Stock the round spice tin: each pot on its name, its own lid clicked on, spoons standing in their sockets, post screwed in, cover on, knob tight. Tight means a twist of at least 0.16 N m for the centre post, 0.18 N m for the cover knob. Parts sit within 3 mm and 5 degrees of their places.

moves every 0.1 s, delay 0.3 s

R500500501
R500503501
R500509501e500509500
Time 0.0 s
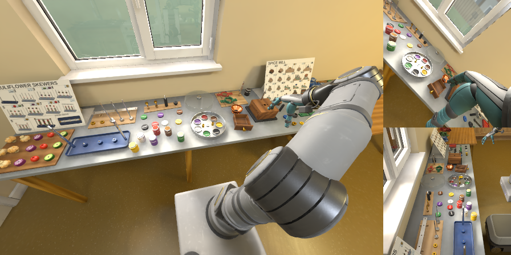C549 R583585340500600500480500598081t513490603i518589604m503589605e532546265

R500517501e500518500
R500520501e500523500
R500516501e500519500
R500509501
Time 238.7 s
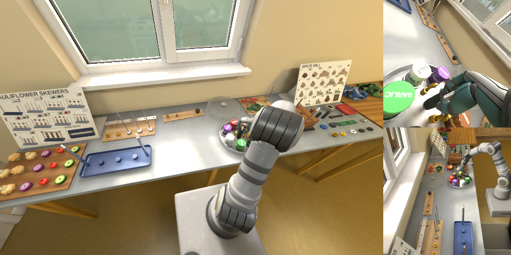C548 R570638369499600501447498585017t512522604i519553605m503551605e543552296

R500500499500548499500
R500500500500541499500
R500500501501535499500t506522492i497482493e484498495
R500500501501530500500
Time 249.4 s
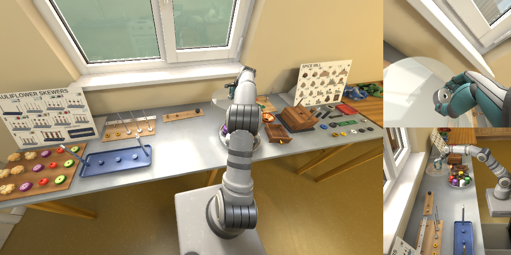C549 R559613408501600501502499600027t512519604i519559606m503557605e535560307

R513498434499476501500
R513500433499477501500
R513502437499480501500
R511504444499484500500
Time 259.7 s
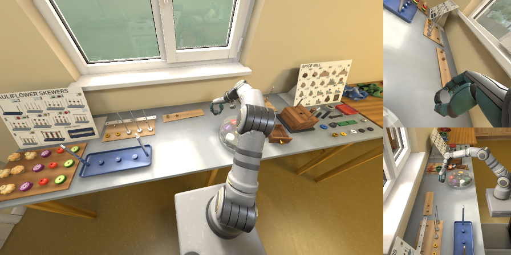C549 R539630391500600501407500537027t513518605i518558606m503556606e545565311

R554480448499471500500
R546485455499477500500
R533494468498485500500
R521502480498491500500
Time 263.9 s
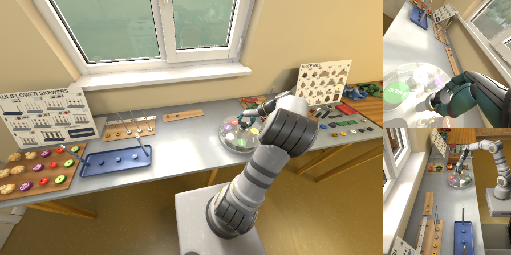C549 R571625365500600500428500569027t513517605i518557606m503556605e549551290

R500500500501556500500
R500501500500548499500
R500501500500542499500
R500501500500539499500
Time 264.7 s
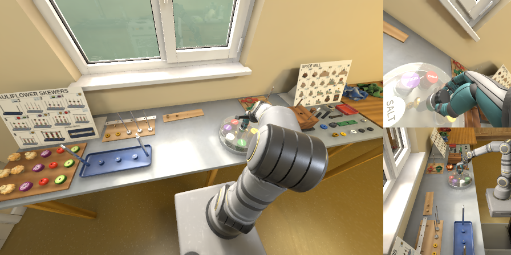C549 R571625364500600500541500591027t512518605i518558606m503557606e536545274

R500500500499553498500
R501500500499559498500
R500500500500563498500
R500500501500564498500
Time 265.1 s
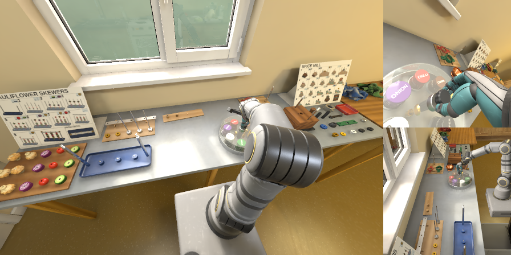C549 R571625364498600500580502560027t512519605i518559606m503557606e536546277

R500501500499565499500
R500501500499565499500
R499501500498565499500
R499501501498565500500t504518496m500493498
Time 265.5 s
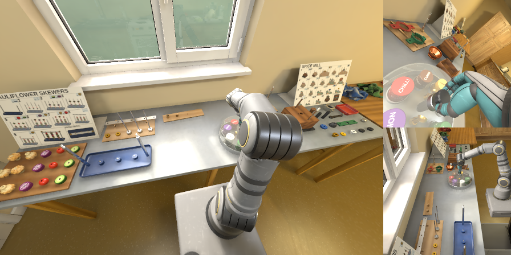C549 R571625364499600501600501491027t512518605i518558606m503557606e537549291

R499501501498561500500e513532543
R499501501499543500500
R499501500499523500500
hold
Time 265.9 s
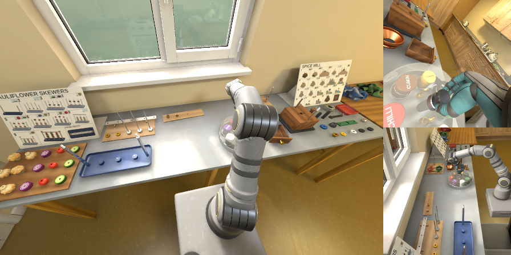C549 R571625364500600501566501425027t513518605i518559606m503557606e540559307

R500500501
hold
Rt501518495
hold
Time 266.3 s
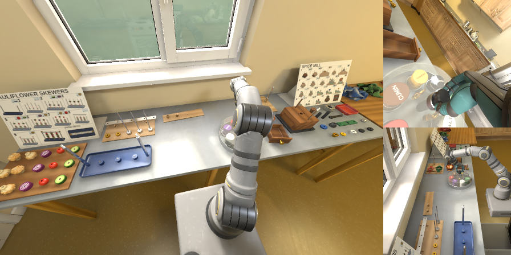C548 R569626368500600501549501413026t514518605i518559606m503556606e540563314

Rt500509498i500493498m500497499
Rt501500500i500499500m500499500
R500501502499495500500t500499500i500501500m500501500
R500500502500488500500t500498500i500502500m500502500
R500500502500474500500t500498500i500502500m500502500
R501499501500456500500t500497500i500502500m500502500
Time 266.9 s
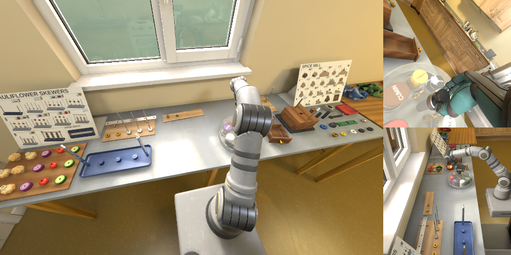C548 R569626368500600500552500414030t514517605i518561606m503558606e540563314

R501499500500441500500t500496500i500505499m501507499
R500499500500433500500t499498500i500504499m501507499
R499499500500431500500i500502499m501505499
R499499500500431500500m500501500
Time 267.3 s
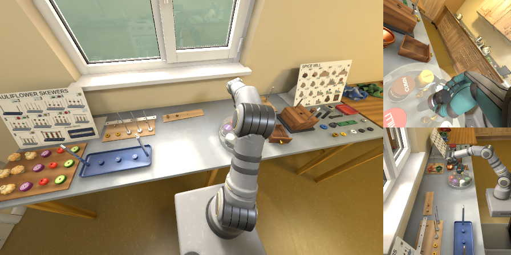C549 R569626367500600500582500443035t514514605i518563606m503561606e536556305

R499499500500431500500i500499500m500499500
R500500500500431500500
R500500500501436500500m500499500
R500499500501446500500
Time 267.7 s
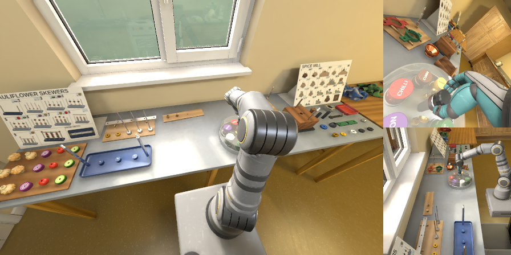C548 R569626368499600499598501521039t513513605i518565605m503566605e535548289

R501498500501455500500
R502499501501460500500
R502499501501462500500
R502499501501463500500
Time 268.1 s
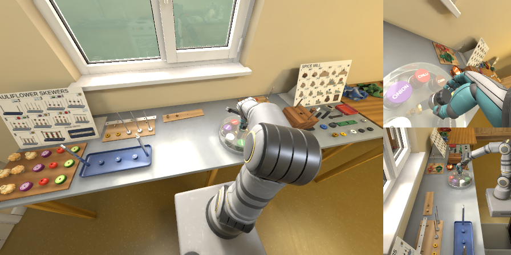C548 R569627368500600499563501578039t513513605i518565605m503565605e534546279

R502499501501462500500
R501499502501459500500
R500499502501449500500
R499499502501439500500
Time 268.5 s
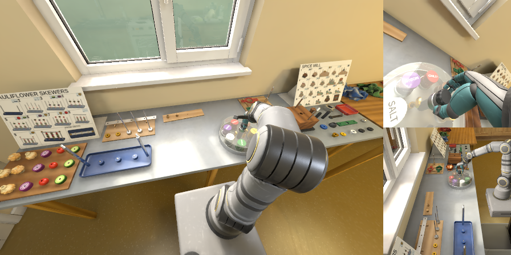C548 R569627368500600499524501597039t513513605i518565605m503565605e535546279

R500499502502433501500
R500499502501431501500
R500499501501430501500
R500500500500430501500
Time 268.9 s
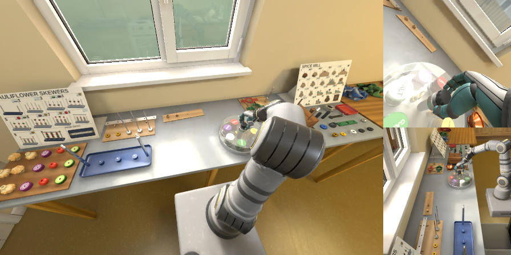C548 R569626368501600499460501592039t513513605i518565605m503565605e541548287

R500501499499430501500e532533542
R500502499499430501500
R501501499499430500500
R501501500499438500500
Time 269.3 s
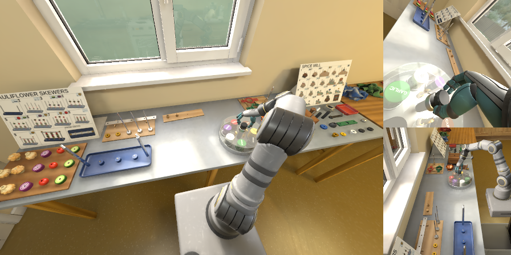C548 R569626368501600501406500533039t513513605i518565605m503565605e551557301

R500500500499458500500
hold
R500500500
hold
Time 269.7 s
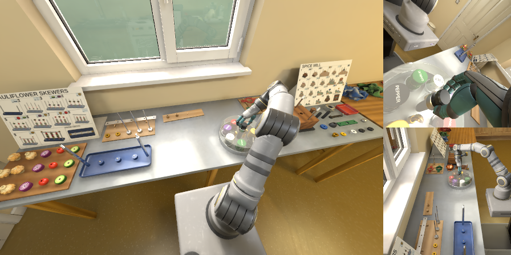C549 R568627364500600500408500461039t513513605i518565605m503565605e556568308

hold
Rt500502500m500499500
Rt500506500i500496500m500495500
hold
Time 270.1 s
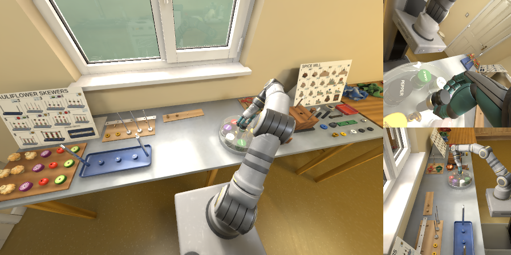C549 R568627364500600500410500456038t513514605i518565605m503565605e556569309

Rt499505500i500496500m500495500
Rt499500499i500496500m500495500
Ri500496500m500495500
Rt500502499i499500500m500499500
Rt501509498i499497499m500499499
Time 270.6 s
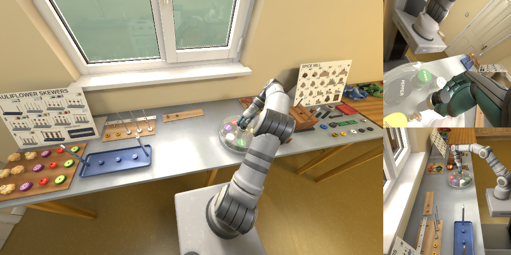C549 R568627364500600500410500456030t513516604i518560605m503558606e556569309

Rt501516497i499494498m500498498
R500500500500504500500t501519496i500490498m500495498
R500500500500511500500t501517496
R499499500500527500500
R499500500500546500500
R499500500500560500500
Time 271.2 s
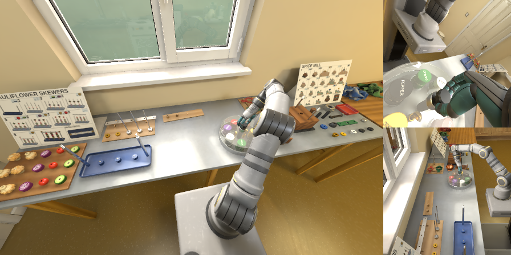C549 R568627364500600500409500458027t512519604i518560605m503558605e556568309

R499499500501567500500
R499499501501570500500
R499499501501570500500
R499500501500570501500
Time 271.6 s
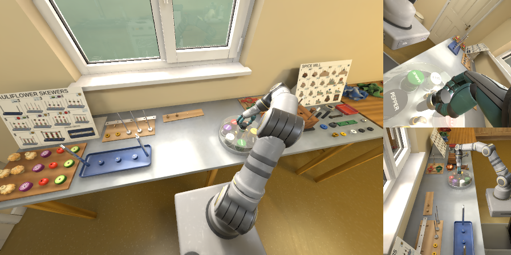C549 R571626364500600500402500521027t512519604i518559605m503558605e555558299

R499500500500570501500
R500500500500567500500
R500500500500561499500
R500500500500555499500
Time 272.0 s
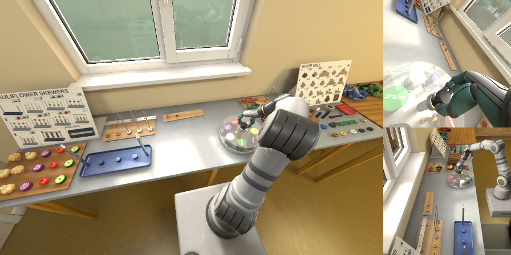C549 R571626365500600500440500580027t512519604i518559605m503558605e545549285

R499500501501548499500t504516497
R499500501501542499500
R499500501501538499500
R499500502501538500500
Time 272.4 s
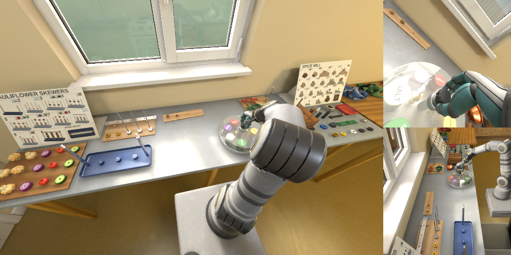C549 R571626364500600499508501600027t512520604i518560605m503558605e538546276

R499500502500540499500
R499500502500543499500
R500500502500547498500
R500500502500555498500
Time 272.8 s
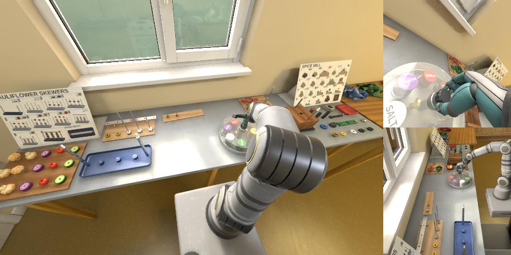C549 R571626364499600500552501586027t512520604i518560605m503559605e536545274

R501500502500563498500
R501500502500568498500
R500500502500570498500
R500500501499570499500
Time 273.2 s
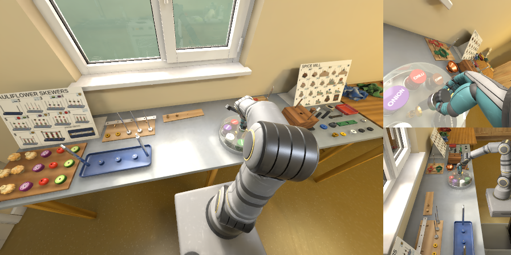C549 R571626364499600500590501543027t513520605i518560605m503559605e536547282

R500500501499570499500
R500500501499570500500
R500500501498563500500
R500500501498543500500
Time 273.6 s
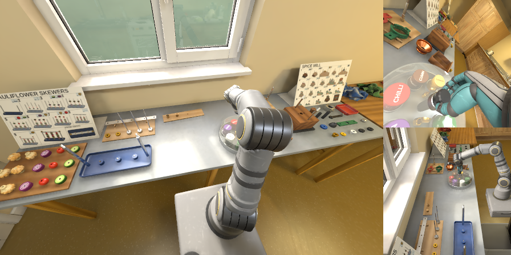C549 R571626364499600501593501464027t512520605i518560605m503559605e538554299

hold
hold
hold
hold
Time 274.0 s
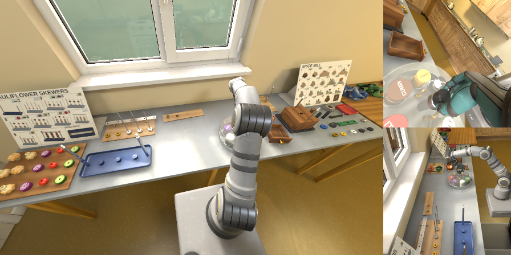C549 R568627364499600500553500415027t513520605i518560605m503559605e538563310

Rt502510498i499493499m501496499
R500500500500498500500t500502500i500498500m500499500
R500500500500492500500t500499500i500501500m500501500
R500500500500482500500t500499500i500501500m500502500
R501500501500465500500t500498500i500502500m500502500
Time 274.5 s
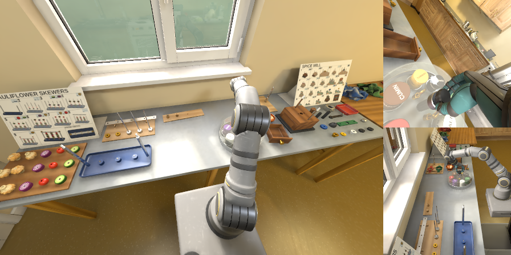C549 R571626364499600500550500413028t513519605i518561606m503559605e541562311

R501499501500448500500t500498500i500503500m500503500e494474465
R500498500500437500500t500496500i500504500m500504500
R500498500500432499500t500496500i500502500
R499499500500431499500
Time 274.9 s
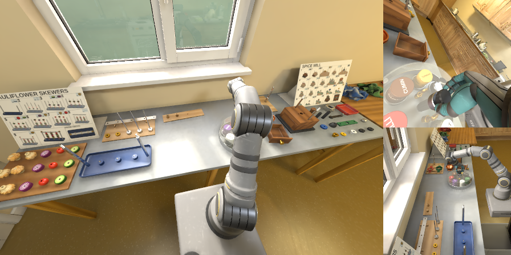C549 R568627364499600500577500436033t513517605i518563606m503561605e536558304

R499499500500430500500t500499500
R499500500500430500500
R499500499501432500500
R500500499501442500500
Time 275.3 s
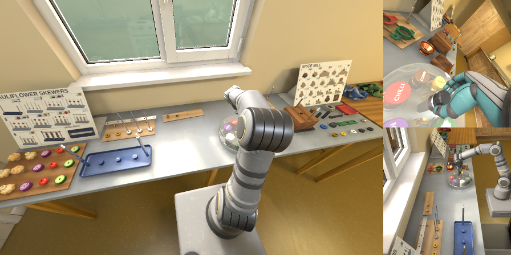C549 R571626365500600499599500511039t513514605i518565606m503565605e537548287

R500499500501452500500
R501498501501459500500
R502499501501462500500
R502499501501463500500
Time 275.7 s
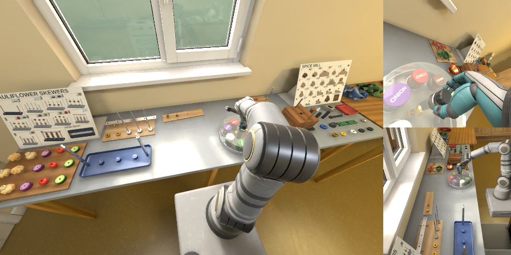C549 R570626364500600499563501578039t513514605i518565606m503565605e535545275

R502499501500463500500
R501499502500463500500
R500499502501457500500
R500499502501447501500
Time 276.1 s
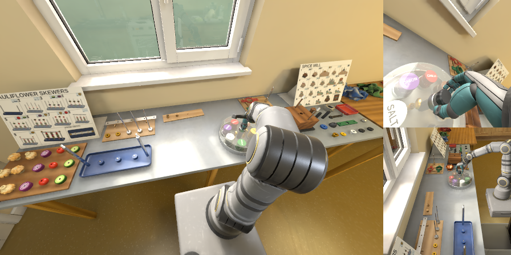C549 R571626364500600499530501595039t513514605i518565606m503565605e536545274

R500499502501437501500
R500499502501432501500
R500499501501430501500
R500500500501430501500
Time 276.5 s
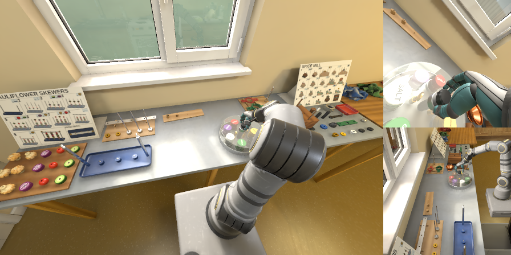C549 R571626364501600499473501596039t513514605i518565606m503565605e541547281

R500500500500430501500
R500501499500430501500
R500501500499430500500
R501501499499431500500
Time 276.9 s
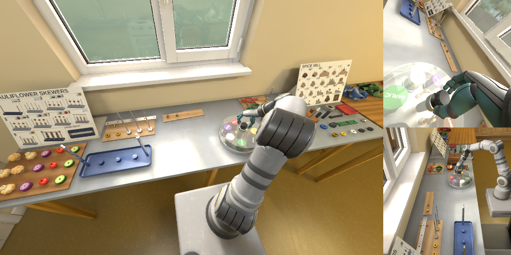C549 R571625365501600501411500546039t513514605i518565606m503565605e551554295

R501501500499443500500
R500501500499465500500
hold
hold
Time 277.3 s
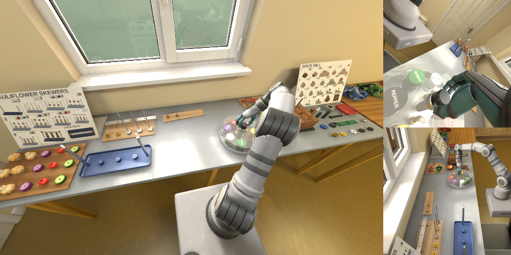C549 R568627364500600501405500468039t513514605i518565606m503565605e555567308

R500500500500499500500
hold
hold
Rt500504500i500496500m500497500
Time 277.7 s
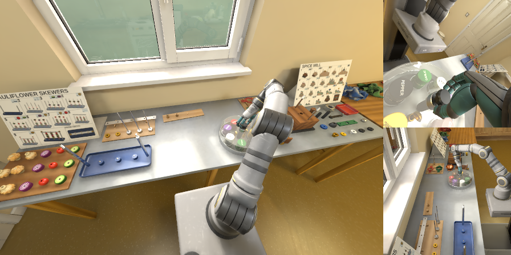C549 R568627364500600500410500456039t513514605i518565606m503565605e555569310

Rt500506500i500494500m500495500
Rt500506500i500494500m500495500
Rt500506500i500494500m500495500
Rt500501500i499499500m500495500
Rm500495500
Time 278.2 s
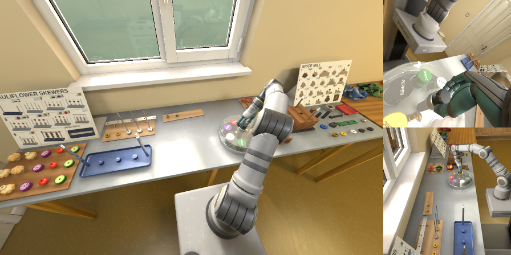C549 R568627364500600500410500456031t513517605i518561606m503561605e555569310

R500499500500502500500t500506499i499495499m500499500
R500500500500506500500t501513497i500491498m501498499
R500500500500515500500t501516496i500489497m501497498
R500500501500533500500
R500499500500551500500
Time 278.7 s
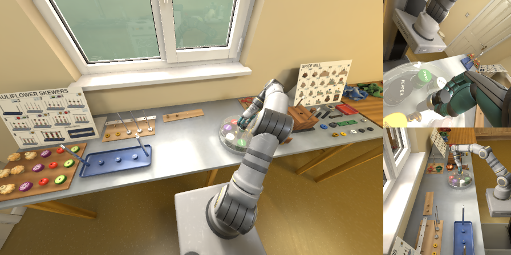C549 R571626364500600500409500458029t513517605i517560606m503558606e558567310

R500499500500563500500m500496499
R499499500500568500500i499490498
R500499500500569500500t503516497i499490498
R500499500500570500500t503518496i499489498m500495499
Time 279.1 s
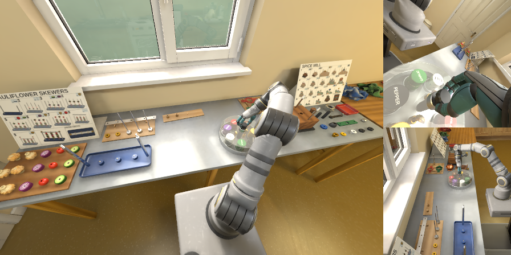C549 R568627364500600500400500496027t512519605i518559605m504558605e553561302

R500499500501570500500t504520495i499488497m500495498
R500499500501569500500
R499499500501564500500
R499500500500559500500
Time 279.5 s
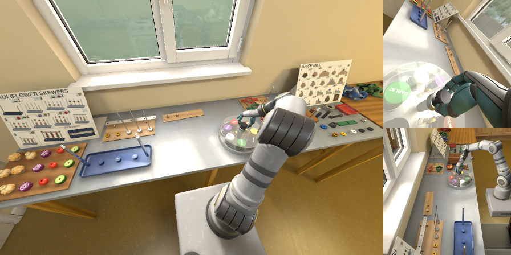C549 R571626364500600500430501571027t512518605i518558606m503558605e547550288

R499500500500553500500
R499500500500546499500
R499500501501541499500
R499500502501537499500
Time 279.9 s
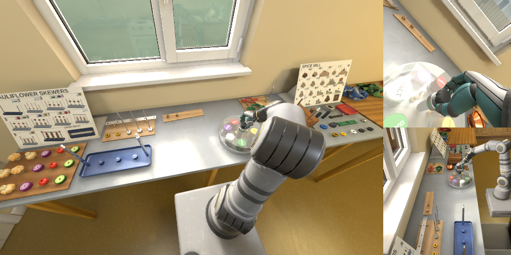C549 R571626364500600499497501600027t512519605i518559606m503558605e538546277

R498500502500538499500
R499500502500540499500
R499499502500543499500
R500499502500549498500
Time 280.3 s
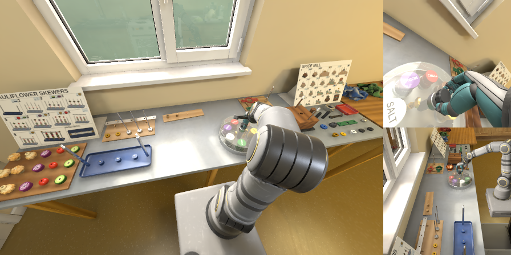C549 R571626364499600500550501587027t512520605i518560606m503559605e536545274

R500499502499558498500t505517495i499486496m500493498
R500499502499565498500
R500499502499569498500
R500499501499570498500
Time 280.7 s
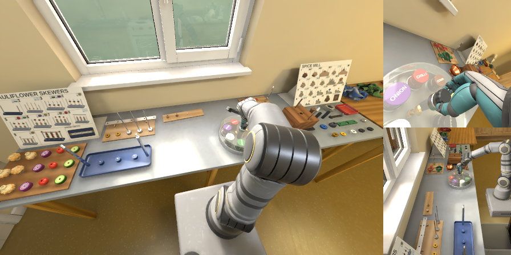C549 R571626364499600500584501555027t511520605i518560606m503559605e536546280

R500499501499570499500t504519495m501496499
R500499501499570499500e510531553
R499499501499570499500
R500499501499557500500
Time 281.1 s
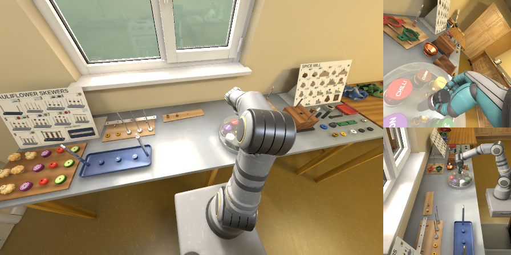C549 R571626364499600500597501478027t512519605i518559605m503557605e537552297

R500499501499535500500
R500499501
R500499501499505500500
hold
